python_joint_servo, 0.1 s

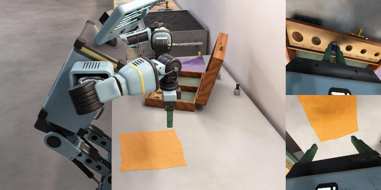R joints 31 108 19 115 114 -97 29, 387 -440 163, 0 0 -100, 0 100 0, 110. L joints 130 25 -86 120 100 -93 78, 391 60 66, 0 0 -100, 28 96 0, 14. Torso joints 327. Base. Camera 302 -1460 794, -1 88 -47, 100 -1 -4
right.servo_j([0.534, 1.887, 0.331, 2.001, 1.984, -1.694, 0.514])
right.gripper.move(0.110)
left.servo_j([2.276, 0.444, -1.507, 2.089, 1.745, -1.615, 1.364])
left.gripper.move(0.014)
torso.move(0.327)
base.move(0.000, 0.000, 0.000)

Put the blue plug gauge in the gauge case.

left.servo_j([2.269, 0.444, -1.512, 2.092, 1.735, -1.611, 1.366])
left.gripper.move(0.000)
